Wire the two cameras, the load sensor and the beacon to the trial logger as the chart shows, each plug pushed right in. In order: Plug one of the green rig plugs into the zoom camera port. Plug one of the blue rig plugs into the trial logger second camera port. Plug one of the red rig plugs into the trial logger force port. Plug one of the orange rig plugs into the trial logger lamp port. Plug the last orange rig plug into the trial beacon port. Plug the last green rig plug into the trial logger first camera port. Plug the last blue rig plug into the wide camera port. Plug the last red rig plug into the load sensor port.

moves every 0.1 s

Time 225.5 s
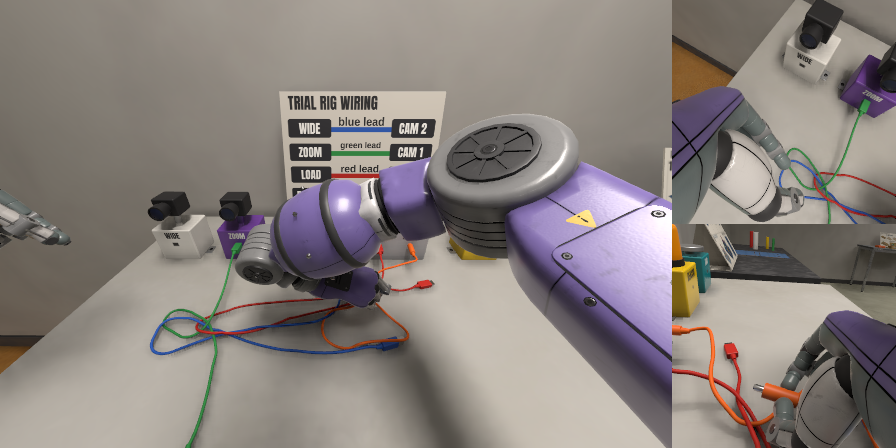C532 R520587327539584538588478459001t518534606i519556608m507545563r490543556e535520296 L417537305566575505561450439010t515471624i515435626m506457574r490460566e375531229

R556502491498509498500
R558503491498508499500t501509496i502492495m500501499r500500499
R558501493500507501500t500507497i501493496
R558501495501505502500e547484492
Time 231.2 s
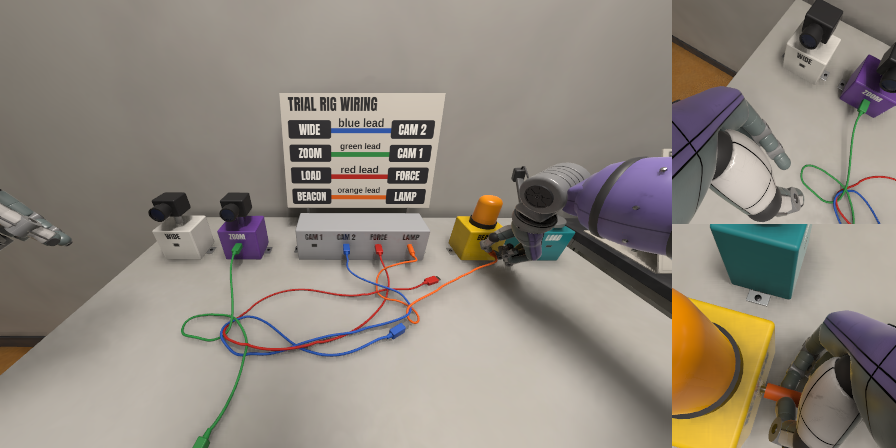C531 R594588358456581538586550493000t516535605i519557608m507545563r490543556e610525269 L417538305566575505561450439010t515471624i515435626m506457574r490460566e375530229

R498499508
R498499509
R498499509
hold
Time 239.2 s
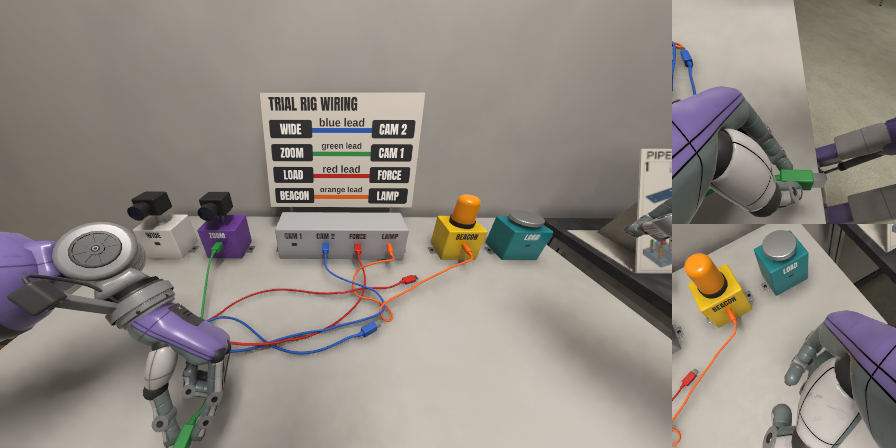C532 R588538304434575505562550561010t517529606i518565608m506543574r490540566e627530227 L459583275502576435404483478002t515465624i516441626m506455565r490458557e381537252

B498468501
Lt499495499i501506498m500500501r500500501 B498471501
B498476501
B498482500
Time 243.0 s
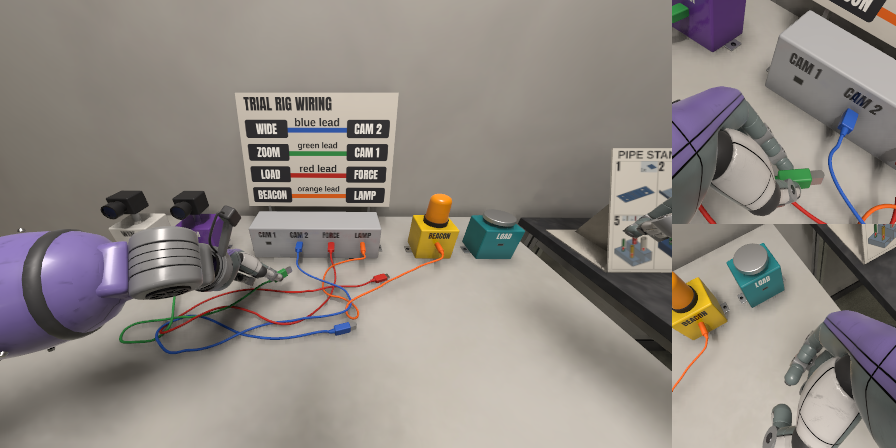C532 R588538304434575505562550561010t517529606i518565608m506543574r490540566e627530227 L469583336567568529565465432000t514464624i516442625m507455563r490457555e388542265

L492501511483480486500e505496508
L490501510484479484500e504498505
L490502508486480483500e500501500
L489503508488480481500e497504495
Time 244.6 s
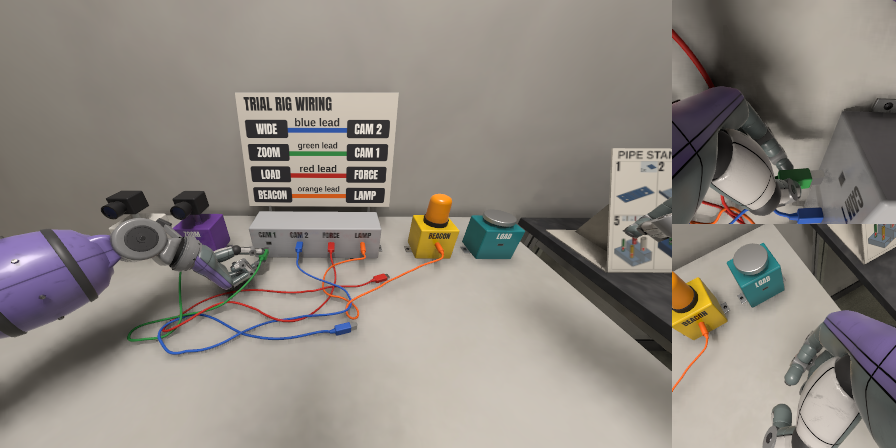C532 R588538304434575505562550561010t517529606i518565608m506543574r490540566e627530227 L456585353578511562497402522000t515464624i516442625m507455563r490457555e387549261

L499499503494499500500t503480492
Lt502487496i502514495
Lt502492498i501510497
L500500500500500500500
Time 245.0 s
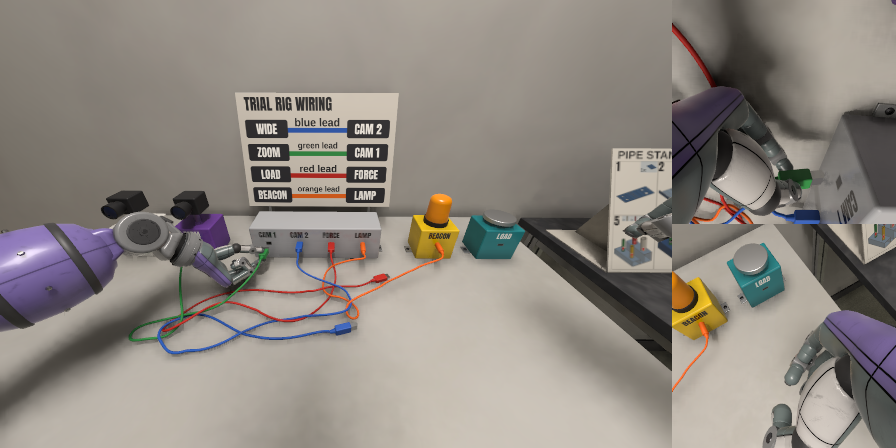C532 R588538304434575505562550561010t517529606i518565608m506543574r490540566e627530227 L456585354578514561497403525002t515465624i516442625m507455563r490457555e388549263

hold
Lt502490497
hold
L500501501503500500500
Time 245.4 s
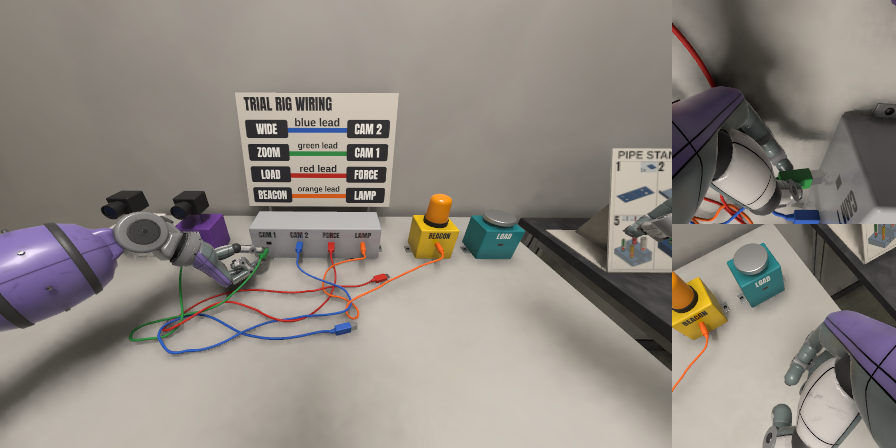C532 R588538304434575505562550561010t517529606i518565608m506543574r490540566e627530227 L456585354578513562497403525002t516465624i516442625m507455563r490457555e388549263

L501502503507500501500
L501502504510500501500e497501495
L501502505512499501500e497500495
L500501505509499501500t501489497
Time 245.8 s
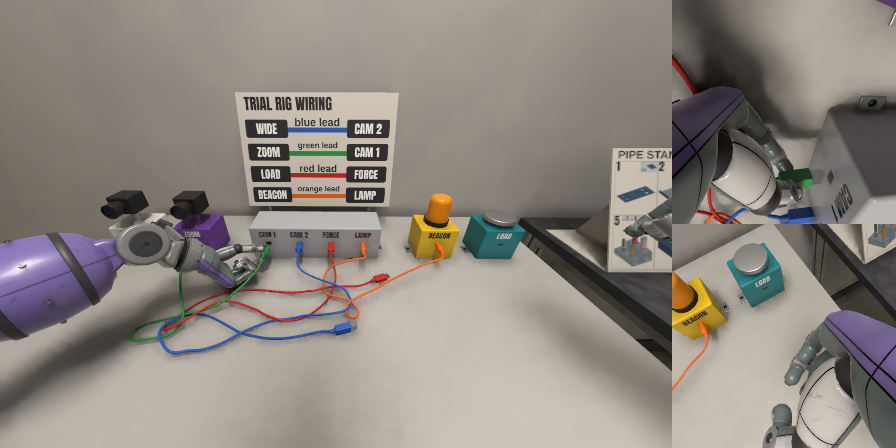C532 R588538304434575505562550561010t517529606i518565608m506543574r490540566e627530227 L456586356577505563499401510002t516465624i516442625m507455563r490457555e387549261

L500501504
L500500504501500500500
L500500504
L500500504
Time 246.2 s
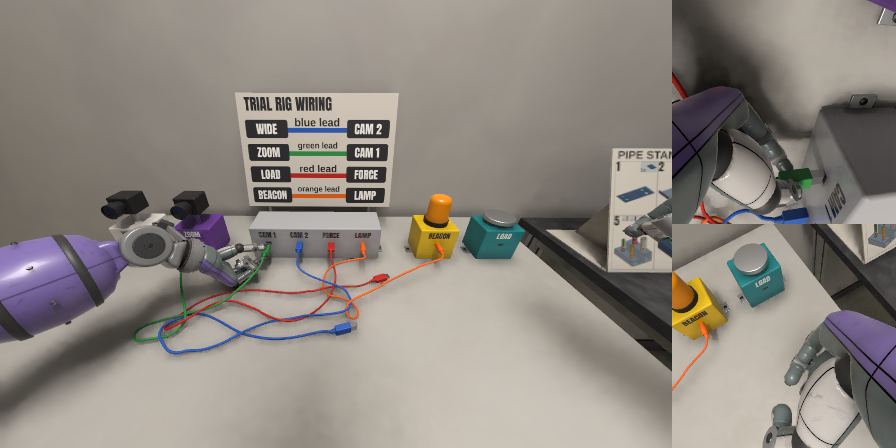C532 R588538304434575505562550561010t517529606i518565608m506543574r490540566e627530227 L456586357577504563499400508001t515465624i516442625m507455563r490457555e387550262

L500500505500501500500
L499500504
hold
Lt502487496i502513496
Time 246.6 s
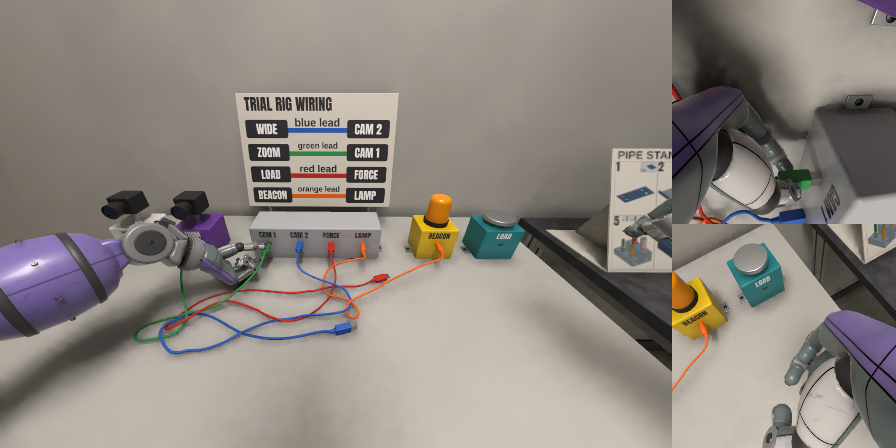C531 R588538304434575505562550561010t517529606i518565608m506543574r490540566e627530227 L456586358578504563499400508001t514465624i516442626m507455563r490457555e388550263

Lt503485495i503515495
L501500501t503482494i503518493
L501499502t504473488i505527487r500500501
L501498504t505468485i506532483
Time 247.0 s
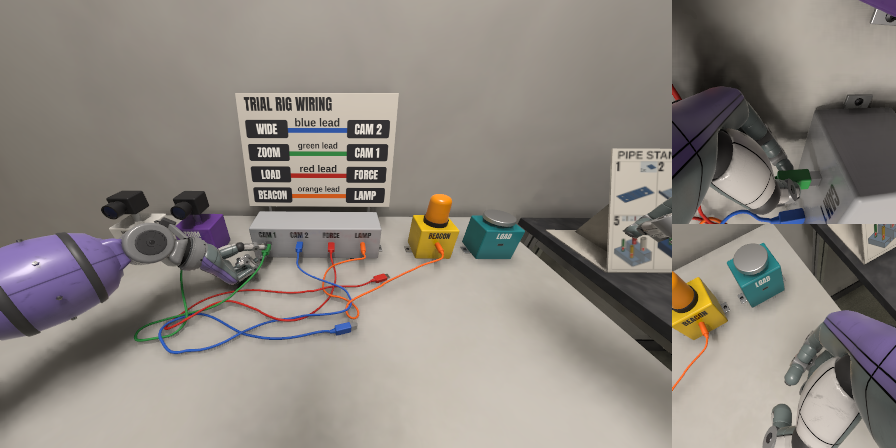C531 R588538304434575505562550561010t517529606i518565608m506543574r490540566e627530227 L456586359578504563499400508000t514463624i516442626m507455563r490457556e388550263

L500497505t506468484
L500497506
L500497507t506469485r500500499
L501497507t505468484i507533482
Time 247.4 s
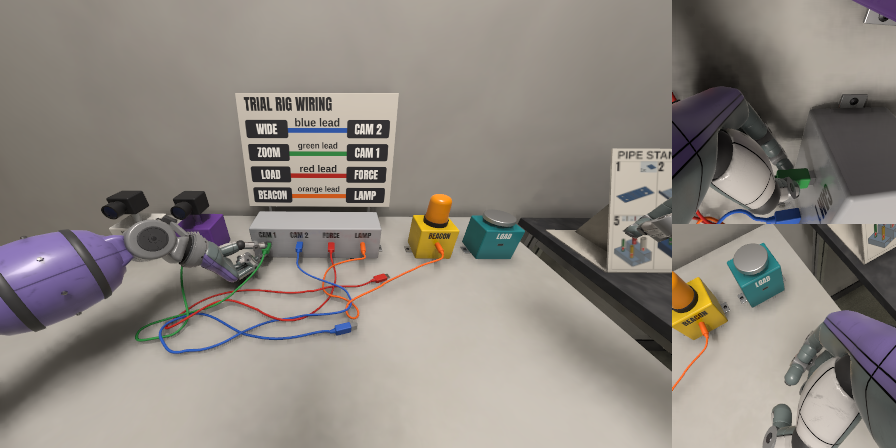C531 R588538304434575505562550561010t517529606i518565608m506543574r490540566e627530227 L456586360578505562499400509000t514463624i516442626m507455563r490457556e389550264

L501496508
L501495509
L501495509
L501495510
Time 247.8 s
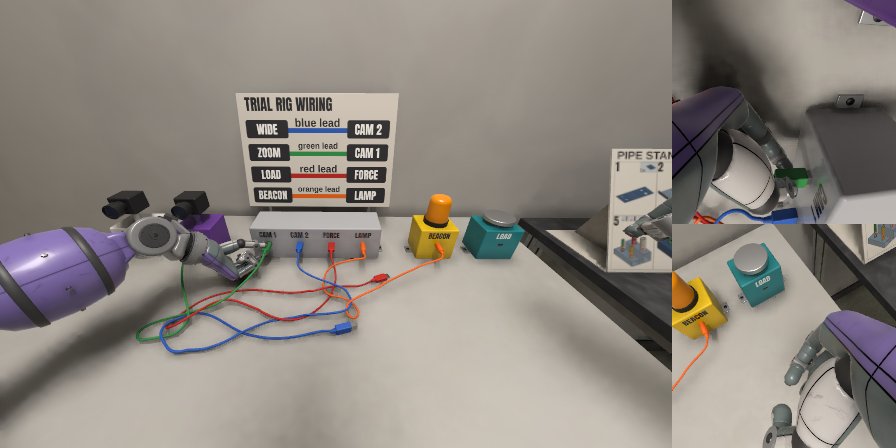C531 R588538304434575505562550561010t517529606i518565608m506543574r490540566e627530227 L456585361578506562499400510000t512461623i516441626m507455563r490457555e390550265

L502495511
L502496511
hold
L501496509
hold
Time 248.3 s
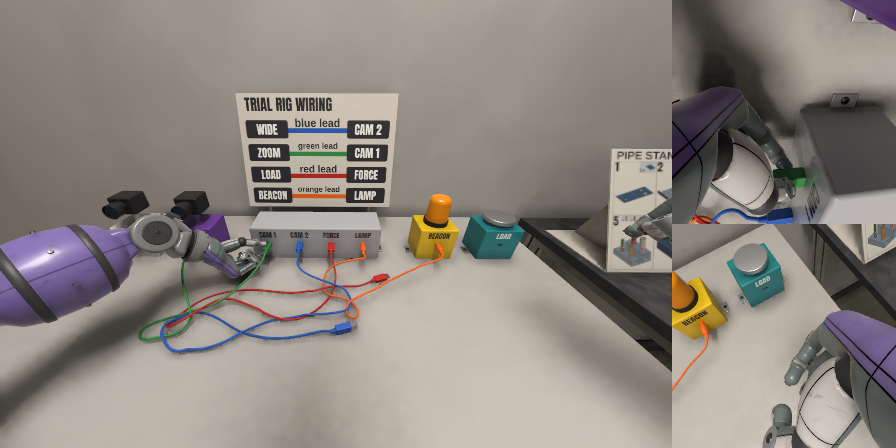C531 R588538304434575505562550561010t517529606i518565608m506543574r490540566e627530227 L456585363578506562499400510000t511461623i515440626m507455563r490457555e391551267

L501496508
hold
L501498504
L500500498t508472487i507533484
L500501497t503486495i503517494
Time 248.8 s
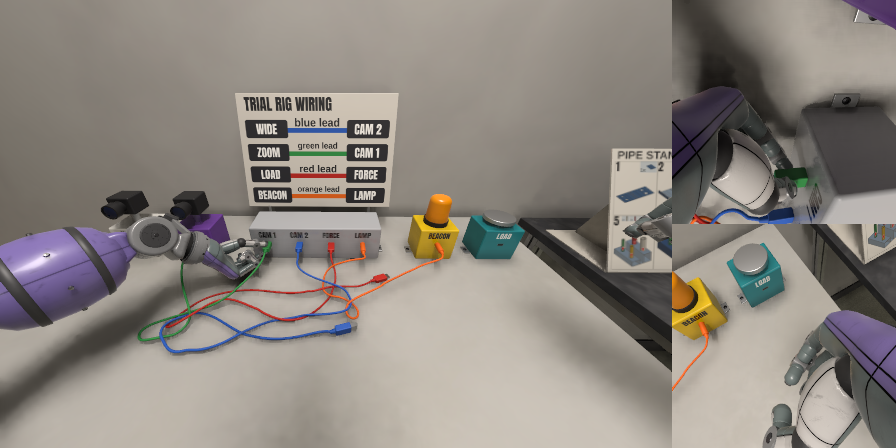C532 R588538304434575505562550561010t517529606i518565608m506543574r490540566e627530227 L456585361578505563499400509000t512462623i516441626m507455563r490457555e390550265

Lt499499500i500499500
Lt499500499
L500500500t499500499i500498500
L499500499t499501499i500498499
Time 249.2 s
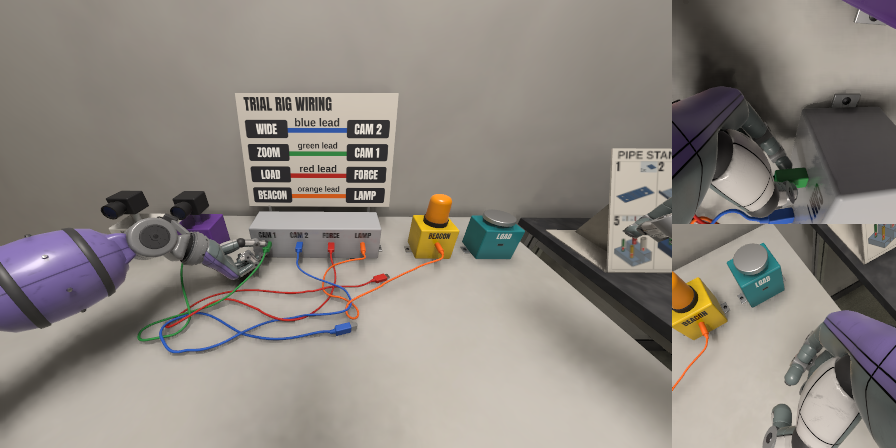C532 R588538304434575505562550561010t517529606i518565608m506543574r490540566e627530227 L456585361578504563499400508003t512464623i516438626m507455563r490457555e390551265

L497500498t499502500i499497500
L494499496t501506501i499496500m500500502r500502504
L489498493t503506501i500498500m500501507r500503506
L484497490m500501505r500502508
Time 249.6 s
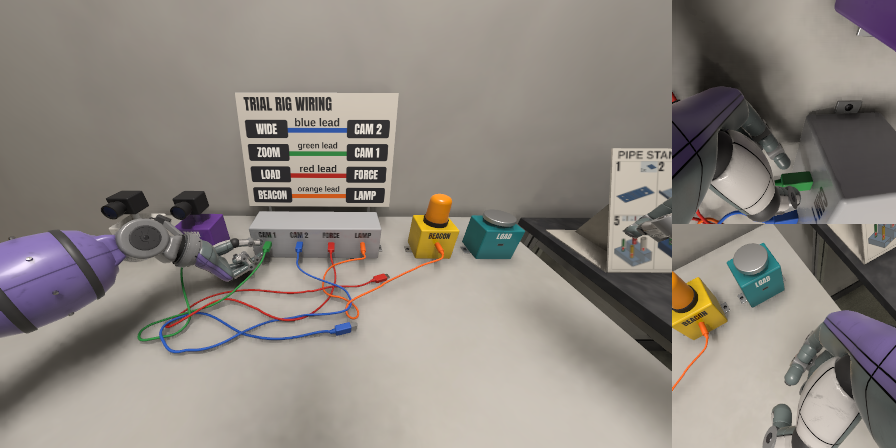C532 R588538304434575505562550561010t517529606i518565608m506543574r490540566e627530227 L452585359578504563499400508009t513470624i515434626m507456567r490460560e388550263

L480497488i500501500m500502505
L484490483m500501504r500500504
L492480477t501501501
L499474474t501501500
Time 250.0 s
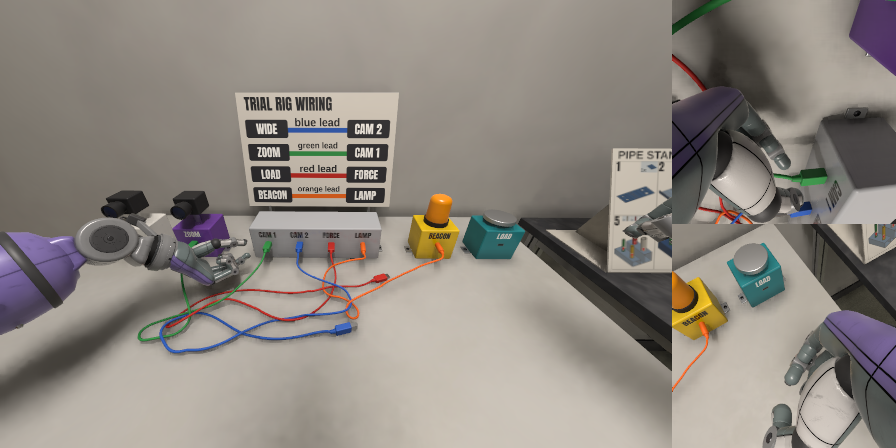C532 R588538304434575505562550561010t517529606i518565608m506543574r490540566e627530227 L447579351578504563499400508010t514471624i515435626m507458572r490460565e383547255

L500474474m499499502r500500501
L500479479
L500486486m500499502
L500492493
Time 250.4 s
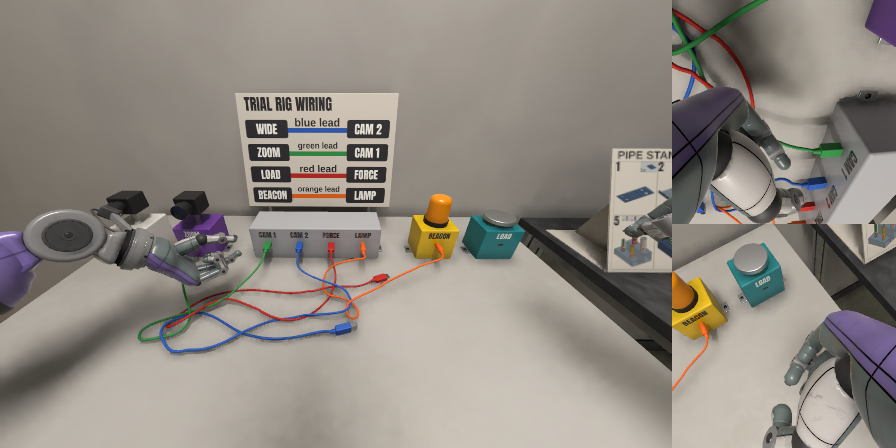C532 R588538304434575505562550561010t517529606i518565608m506543574r490540566e627530227 L447571344578504563499400508011t515471624i515435626m506457573r490460566e379543247

L500497497
hold
hold
hold
B500502500
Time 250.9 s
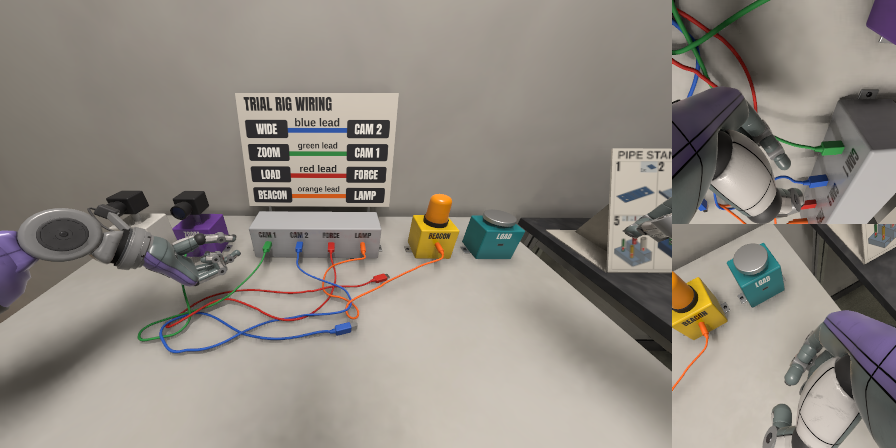C532 R588538304434575505562550561010t517529606i518565608m506543574r490540566e627530227 L447571343578504563499400508011t515471624i515435626m507456574r490460566e379542247

B502506500
B504512500
B505519500
L499501501 B506525500
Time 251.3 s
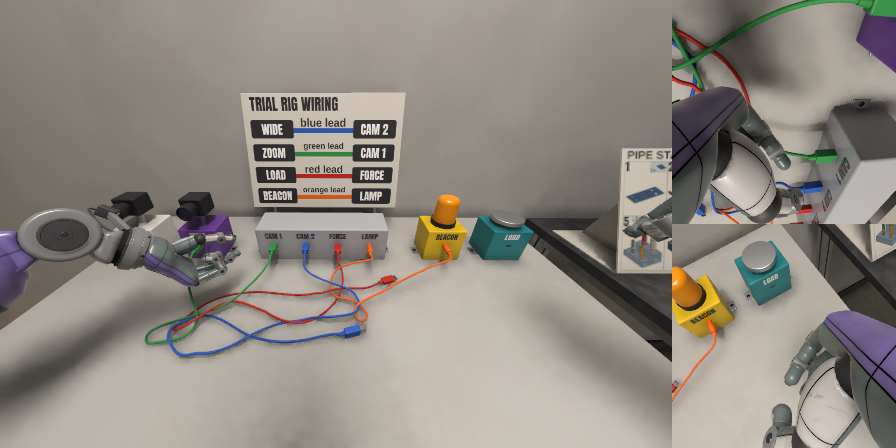C532 R587538304434575505562550561010t517529606i518565608m506543574r490540566e628530226 L447571343578505563499400508011t515471624i515435626m507456574r490460566e380542246

B508529500
B509532500
B510534500
B510536500
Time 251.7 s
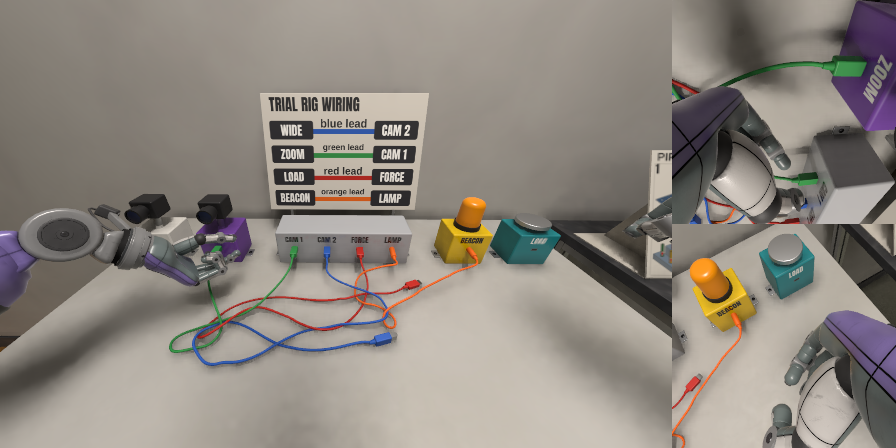C532 R588538304434575505562550561010t517529606i518565608m506543574r490540566e629530226 L447571343578504563499400508011t515471624i515435626m507456574r490460566e381542246

B510536500
B510536500
B509533500
B508531500
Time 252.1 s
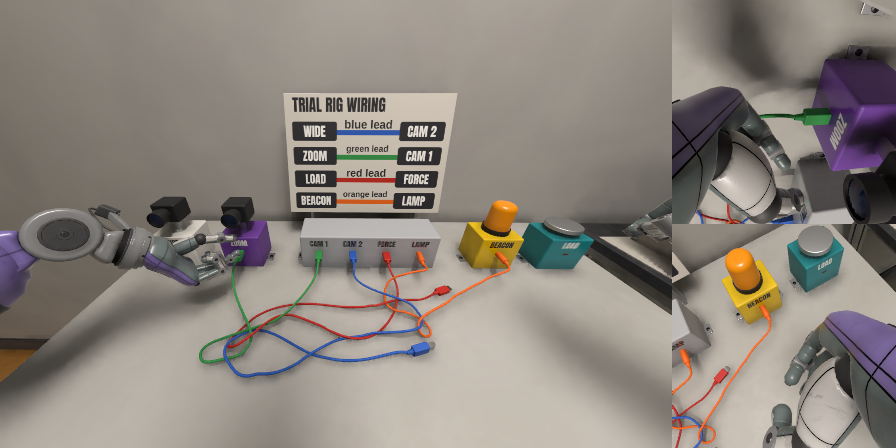C532 R588538304434575505562550561010t517529606i518565608m506543574r490540566e629530226 L447571343578504563499400508011t515471624i515435626m507456574r490460566e381542246

B507526500
B506521500
B505517500
B503511500
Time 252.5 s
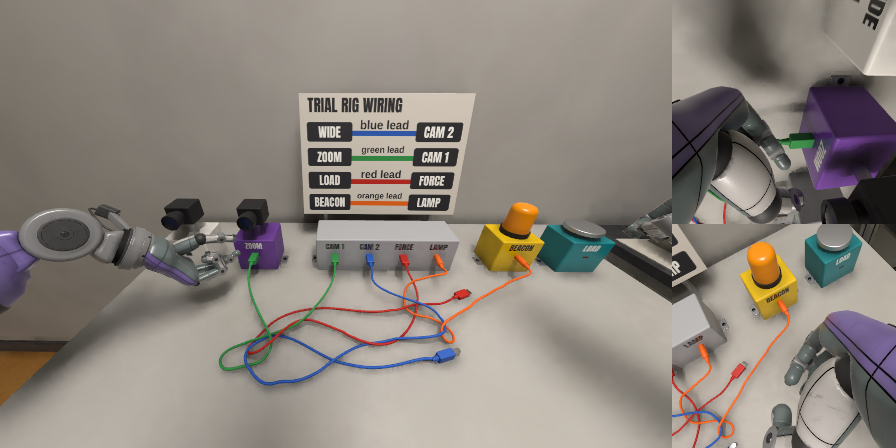C532 R588538304434575505562550560010t517529606i518565608m506543574r490540566e628530226 L447571343578504563499400508011t515471624i515435626m507456574r490460566e380542247

hold
hold
hold
hold
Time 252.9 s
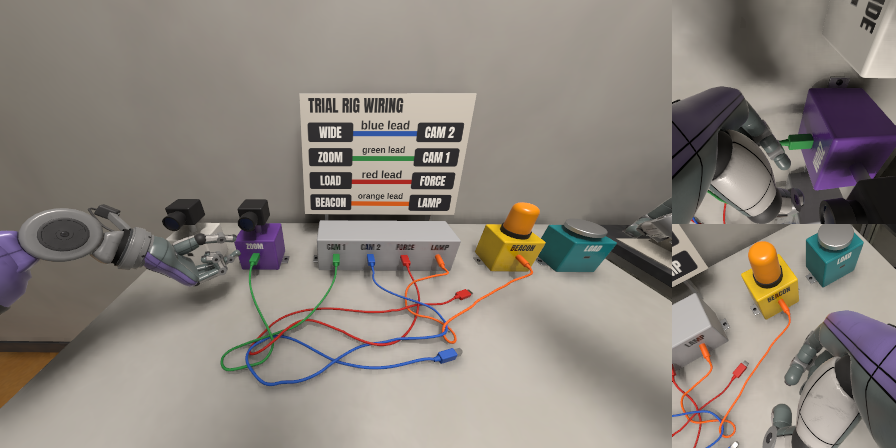C531 R588538304434575505562550561010t517529606i518565608m506543574r490540566e627530227 L447571343578504563499400508011t515471624i515435626m507456574r490460566e379542247

hold
L508499496500504504500
L518497491501508509500
L527495488502511514500
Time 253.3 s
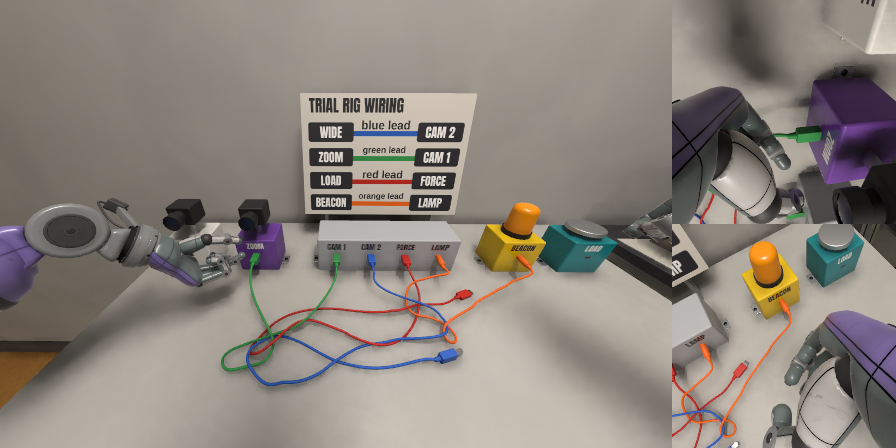C532 R588538304434575505562550561010t517529606i518565608m506543574r490540566e627530227 L452570340582511557508401507011t515471624i515435626m507456574r490460566e380542248

L533494485503513517500
L540493482505516519500
L543494481506518521500
L546494480508519522500
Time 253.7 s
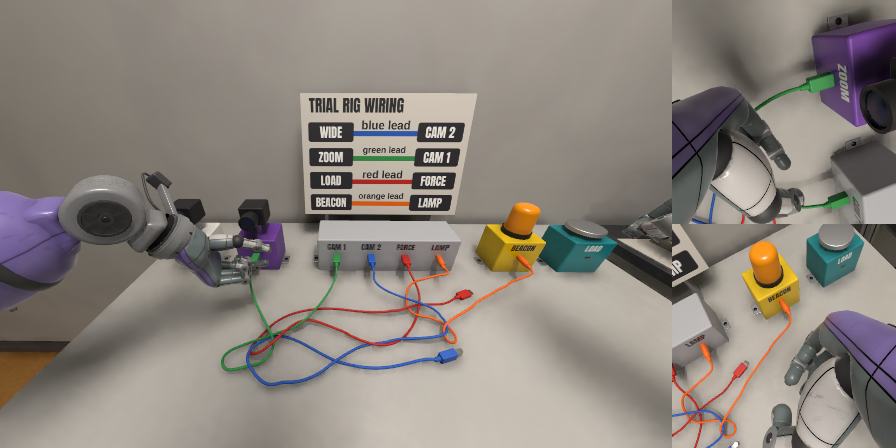C532 R588538304434575505562550561010t517529606i518565608m506543574r490540566e627530227 L469568332587532538537407494011t515471624i515435626m507456574r490460566e384541258

L548495478509520521500e522491536
L547497478510519520500
L546500478512519520500
L547504478514520519500
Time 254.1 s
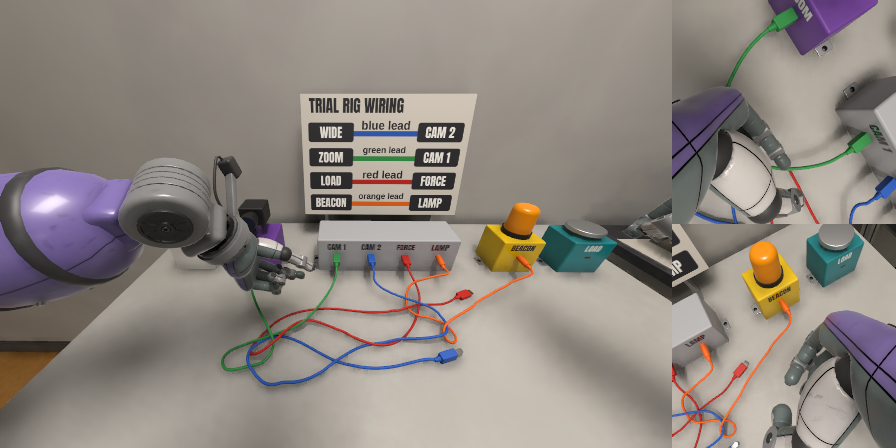C532 R588538304434575505562550561010t517529606i518565608m506543574r490540566e627530227 L489569322582553521557425467011t515471624i515435626m507456574r490460566e395538273

L547508479515520518500
L546512479515520516500e541495533
L545515478516520515500e543495530
L544517478518520514500e545498527
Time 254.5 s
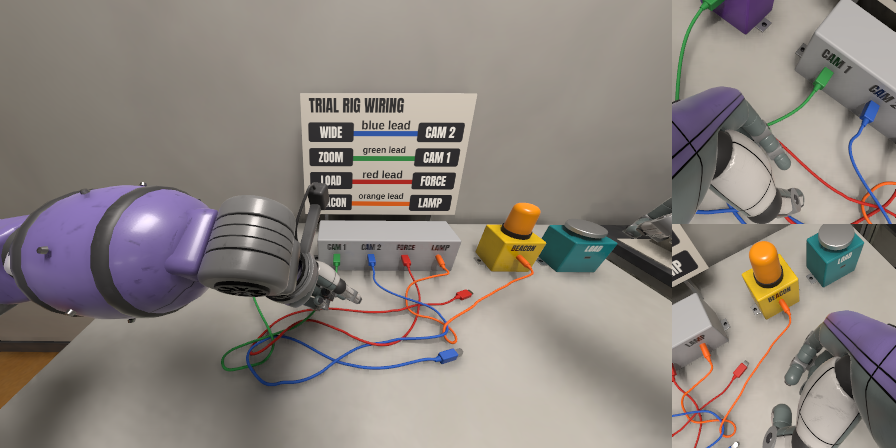C532 R588538304434575505562550560010t517529606i518565608m506543574r490540566e627530227 L505574314574566513558447439011t515471624i515435626m507456574r490460566e411536288

L543518478519520513500e549502524
L543519478520519512500e550513521
L542520479520519510500e549520516
L537518481518517508500
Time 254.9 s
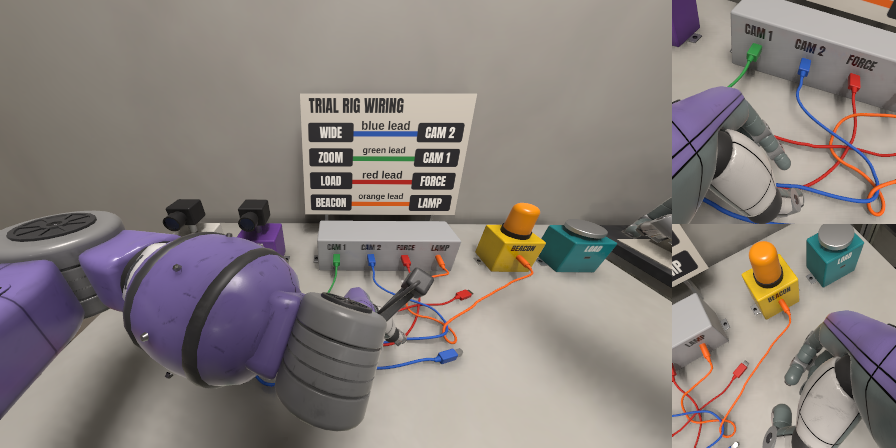C532 R588538304434575505562550560010t517529606i518565608m506543574r490540566e627530227 L525583304564575513541481411011t515471624i515435626m507456574r490460566e432540296

L532516483516515506500
L525512487513512504500e528512503
L518510490509509503500e518517500
L510506494505505501500e509513499
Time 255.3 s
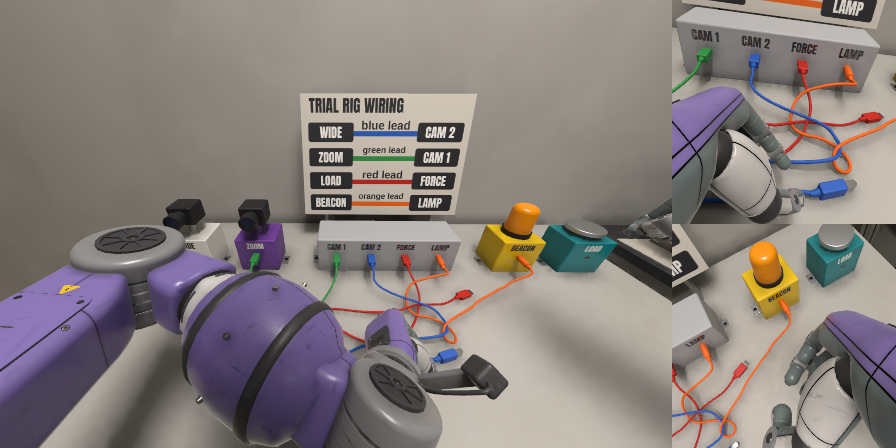C532 R588538304434575505562550561010t517529606i518565608m506543574r490540566e627530227 L534588299562577516527498404011t515471624i515435626m507456574r490460566e444546298

Le501505500
hold
L499499501500500500500
L501500501
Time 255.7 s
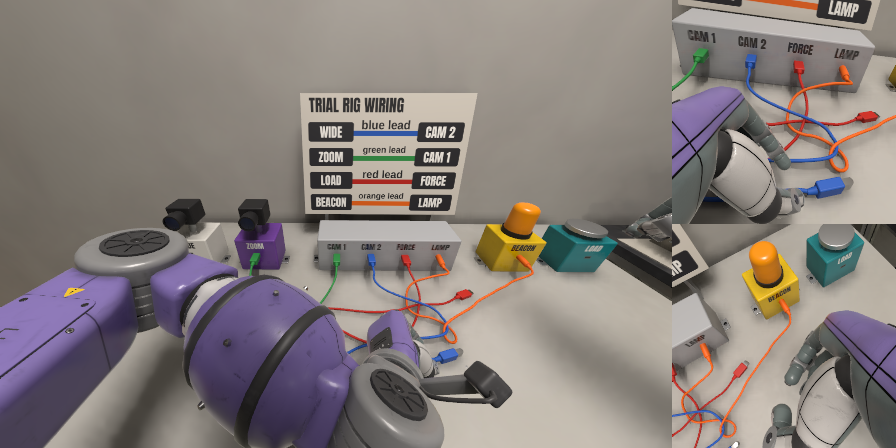C532 R588538304434575505562550561010t517529606i518565608m506543574r490540566e627530227 L535588299562576517526500403011t515471624i515435626m507456574r490460566e445547298

L506501502e503509499
L512502503e508515498
L516503504e513514498
L518504505
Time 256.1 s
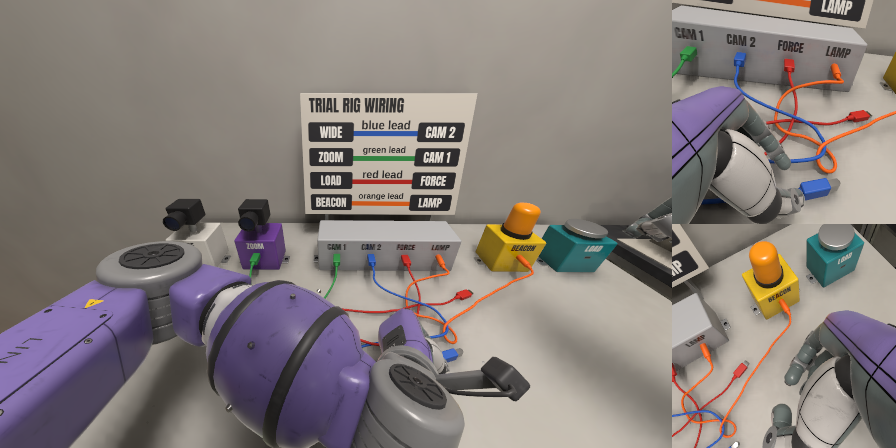C532 R588538304434575505562550561010t517529606i518565608m506543574r490540566e627530227 L540589300562577517526500403011t515471624i515435626m507456574r490460566e448552298

L517506505
L513509504
L508512502500500500500
L504512501
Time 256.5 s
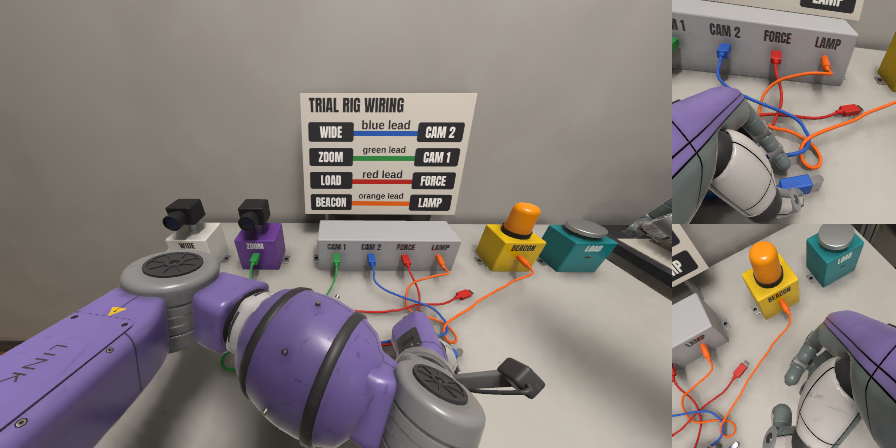C532 R588538304434575505562550561010t517529606i518565608m506543574r490540566e627530227 L545593302562577517526500403011t515471624i515435626m507456574r490460566e453555297

L501510500
L500507499
Le500506498
L500502500
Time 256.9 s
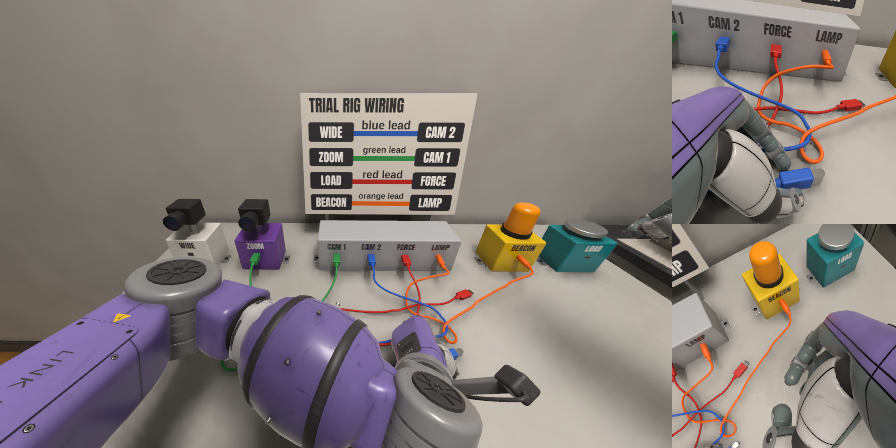C532 R588538304434575505562550561010t517529606i518565608m506543574r490540566e627530227 L545595302562576517526500404011t515471624i515435626m507456574r490460566e453557296

hold
Lt500499501i500504500
Lt500496501i501506500
Lt500496500i501507499
Lt499494500i500507500
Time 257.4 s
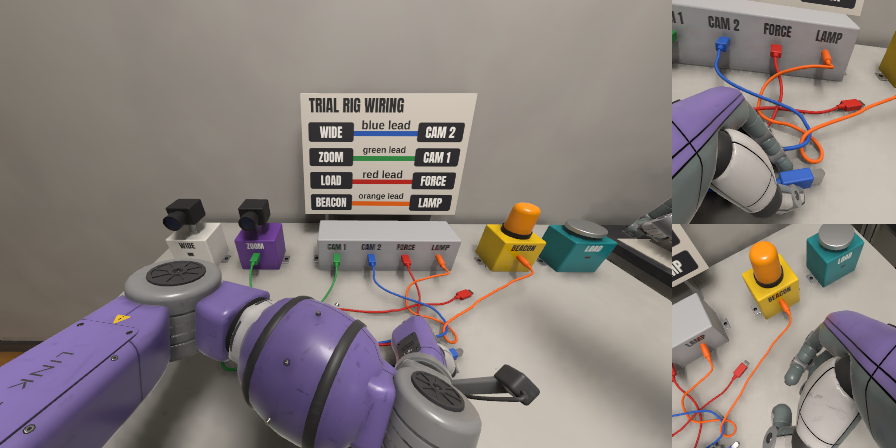C531 R588538304434575505562550561010t517529606i518565608m506543574r490540566e627530227 L545595302562576517526500403006t516469625i516441626m507456574r490460566e453557296

Lt498494500i500506500
Lt499498499i500501499
Lt499493497i501506497m500500499r500500499
Lt500488495i502511495m500500497r500500497
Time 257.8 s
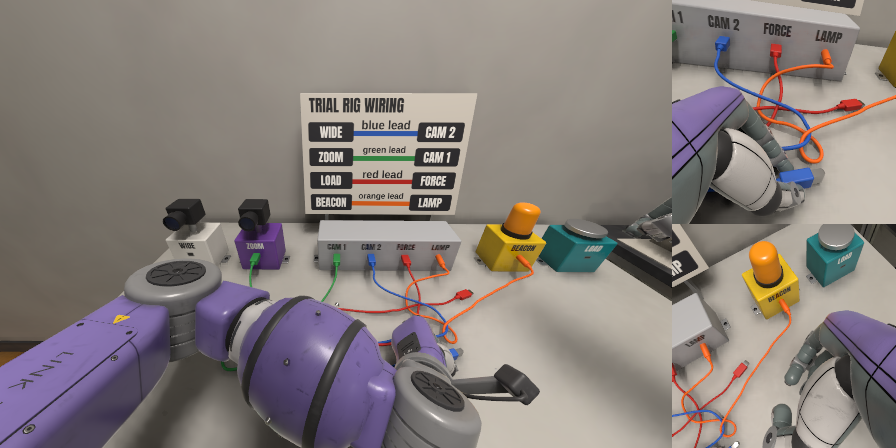C531 R588538304434575505562550561010t517529606i518565608m506543574r490540566e627530227 L545595302562576517526500403004t517468625i516443626m507456574r490460566e453558296

Lt500485495i503514495
L500498500m500500497r500500497
L500493500i502513495m500500497r500500497
L500485500t500489497i501511496m500500497
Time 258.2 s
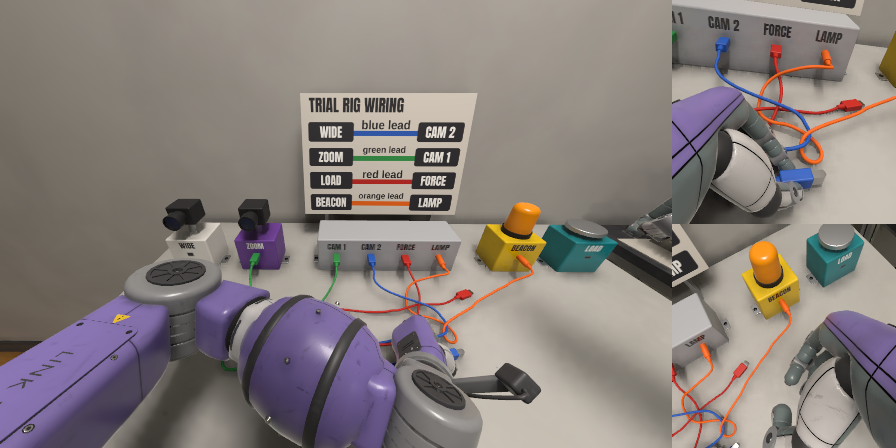C532 R588538304434575505562550561010t517529606i518565608m506543574r490540566e627530227 L545594302562577517526500404002t516466624i517443625m507456570r490460562e453557296

L500480500t500493498i500507497m500500497r500500497
L500479500t500495499i500506498m500500497e502487503
L500480500m500500497r500499498
L500484500t501494498i501506498
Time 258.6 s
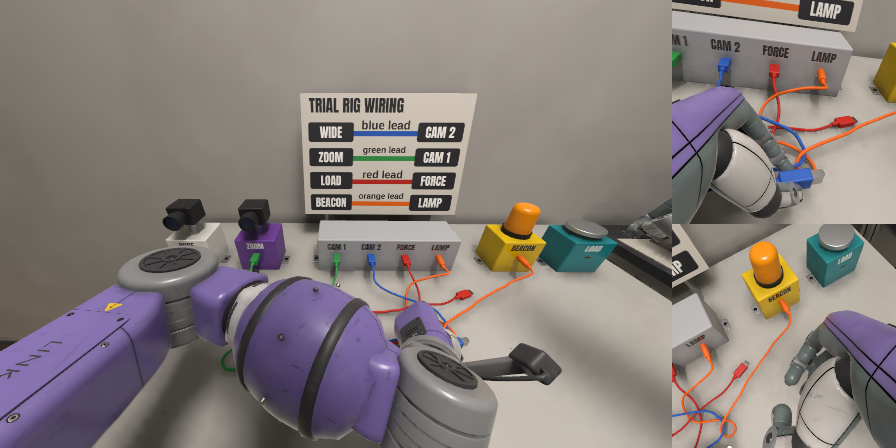C532 R588538304434575505562550561010t517529606i518565608m506543574r490540566e627530227 L545586302562577517526500404003t515467624i516443625m507456566r490459559e453553297

L500488500r500499499
L500494500
hold
hold
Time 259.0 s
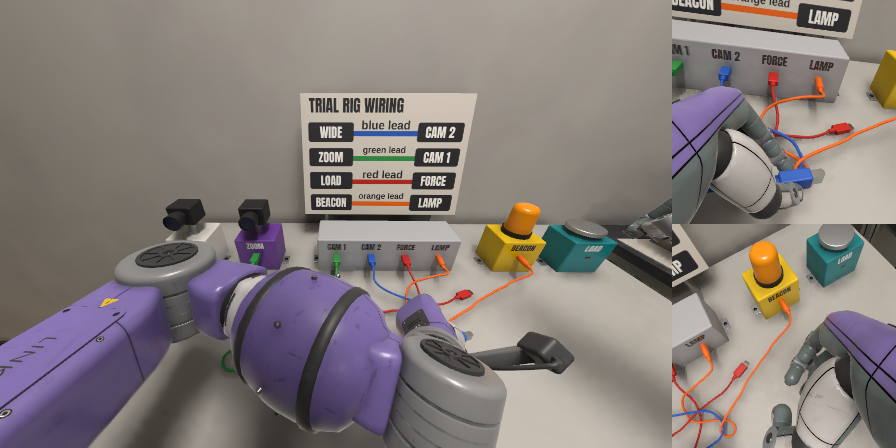C532 R588538304434575505562550561010t517529606i518565608m506543574r490540566e627530227 L545582302562577517526500403002t516467624i516443625m507456565r490459558e453551298

L489496505496498500500r500499500
L475492511492496499500t501493498i501507498m500499499e472495500
L461488517487494497500r500499499e457494497
L453486520484492496500e447495493
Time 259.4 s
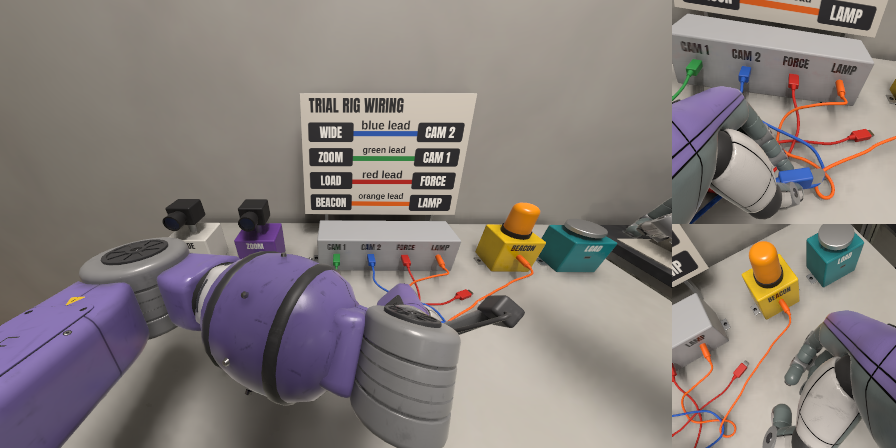C532 R588538304434575505562550561010t517529606i518565608m506543574r490540566e627530227 L536580305563577512531489406003t516467624i516443625m507455565r490458558e443550297

L448487521483491496500t501492498i501508497m500500499e443496488
L446488520484491495500i501507498e443495483
L446491517486489495500e447496480
L444492516487487495500e449498476
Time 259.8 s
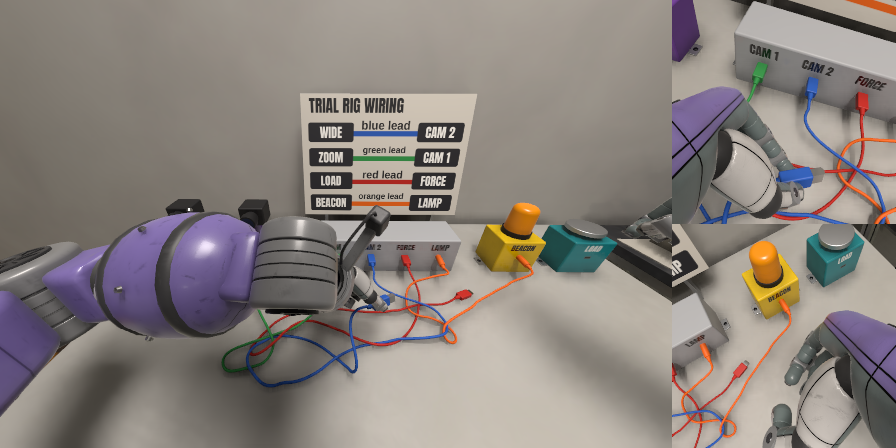C532 R588538304434575505562550561010t517529606i518565608m506543574r490540566e627530227 L517575312567575504540468414003t517467624i516443625m507455564r490457557e420548291

L444494514487486495500t500493498e453497473
L445496512488486494500e456497470
L443497511489485494500e457497466
L443499509490485494500e460496463
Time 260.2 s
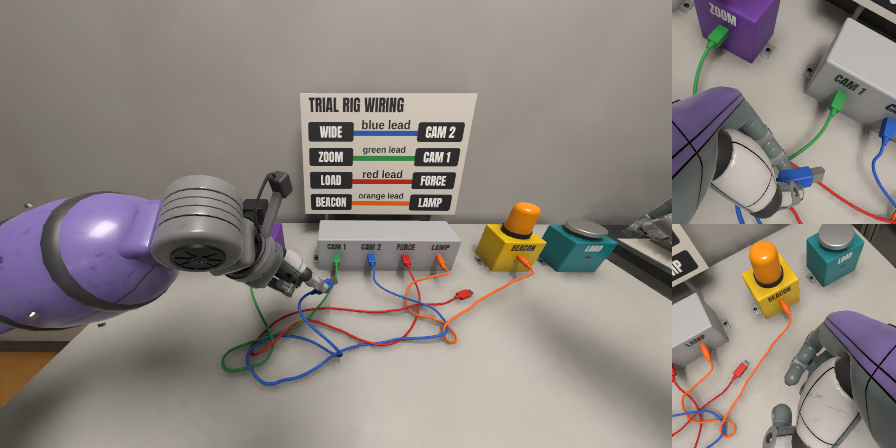C532 R588538304434575505562550561010t517529606i518565608m506543574r490540566e627530227 L490572319573569506554448434003t517466624i516443626m507455564r490457557e400547278

L443500508491484493500e463495460
L444502505492483492500e466495457
L442503503493480492500e468493454
L443504501495478493500e473490454
